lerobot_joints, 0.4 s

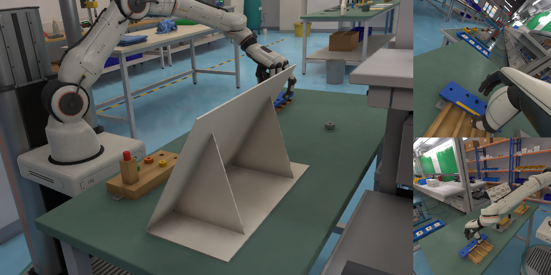R joints -70 38 74 -64 70 69, 433 634 56, 7 0 -100, 100 4 7, 68, tips 21 21 177, 33 111 178, 9 111 178, -14 57 94, -30 55 84. Torso joints 375. Base. Camera 1080 -646 465, -57 73 -37, 81 59 -7
{"j1.pos": -69.8, "j2.pos": 37.8, "j3.pos": 73.5, "j4.pos": -64.3, "j5.pos": 69.8, "j6.pos": 68.9, "grip.pos": 50, "thumb_x.pos": 21.0, "thumb_y.pos": 21.5, "thumb_z.pos": 176.5, "index_x.pos": 33.4, "index_y.pos": 111.3, "index_z.pos": 177.5, "middle_x.pos": 9.5, "middle_y.pos": 110.6, "middle_z.pos": 177.7, "ring_x.pos": -14.1, "ring_y.pos": 57.1, "ring_z.pos": 93.8, "little_x.pos": -30.1, "little_y.pos": 55.4, "little_z.pos": 84.4, "t1.pos": 375.0, "forward.pos": 0.0, "left.pos": 0.0, "turn_left.pos": 0.0}

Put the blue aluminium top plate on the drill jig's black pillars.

{"j1.pos": -69.8, "j2.pos": 39.0, "j3.pos": 73.5, "j4.pos": -63.9, "j5.pos": 68.9, "j6.pos": 69.2, "grip.pos": 50, "thumb_x.pos": 21.1, "thumb_y.pos": 21.4, "thumb_z.pos": 176.5, "index_x.pos": 33.3, "index_y.pos": 111.4, "index_z.pos": 177.5, "middle_x.pos": 9.4, "middle_y.pos": 110.7, "middle_z.pos": 177.6, "ring_x.pos": -14.2, "ring_y.pos": 57.0, "ring_z.pos": 93.1, "little_x.pos": -30.1, "little_y.pos": 56.0, "little_z.pos": 83.9, "t1.pos": 375.0, "forward.pos": 0.0, "left.pos": -0.1, "turn_left.pos": 0.0}
